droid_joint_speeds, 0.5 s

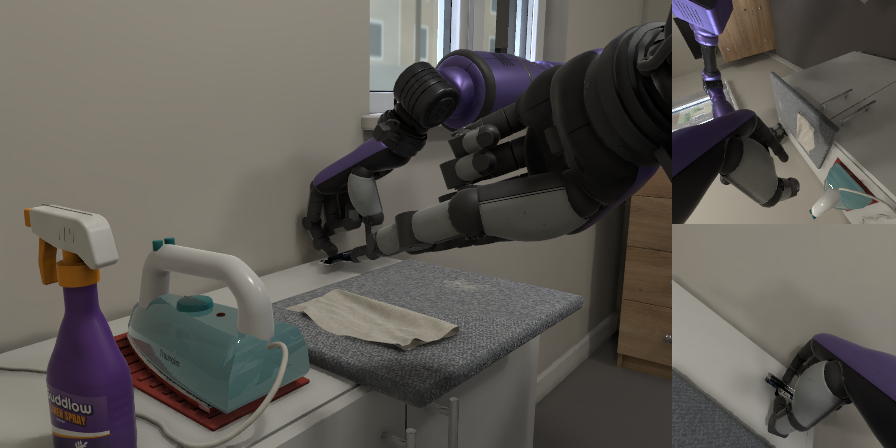R joints -28 120 52 101 73 -79 81, 860 -623 821, 0 0 -100, 74 -68 0, 18, tips 29 51 196, 30 113 198, 11 78 113, -18 73 101, -38 72 92. L joints 112 30 -72 105 90 -44 -76, 840 -93 979, 80 -46 -38, 56 80 20, 23, tips 26 -47 218, 26 -116 219, 11 -77 130, -17 -70 116, -38 -68 104. Torso joints 130. Camera 949 470 1112, -6 -98 -20, -100 7 -1

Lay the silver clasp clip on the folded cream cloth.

[0.05, 0.02, 0.01, -0.02, 0.05, -0.04, -0.03, 0.98, 0.000, 0.000, 0.000, 0.000, 0.000, 0.000, 0.000, 0.000, 0.000, 0.000, 0.000, 0.000, 0.000, 0.000, 0.000, 0.00, 0.00, 0.00, 0.00, 0.00, 0.00, 0.00, 0.86, 0.000, 0.000, 0.000, 0.000, 0.000, 0.000, 0.000, 0.000, 0.000, 0.000, 0.000, 0.000, 0.000, 0.000, 0.000, 0.000]
